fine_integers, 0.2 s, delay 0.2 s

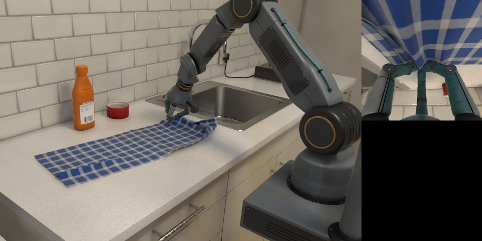R 670 -121 928, 40 -7 -91, 61 76 21, 3, tips 0 -13 142, 7 4 140, -7 4 140. Camera -139 882 1412, 56 -74 -36, -78 -62 5
67032,-12072,92767,9519,25538,1020,290,0,-1276,14180,667,407,13992,-680,379,14007

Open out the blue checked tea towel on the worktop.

66948,-12123,92881,9523,25532,1024,889,0,-1491,14455,1026,589,14376,-1062,571,14382
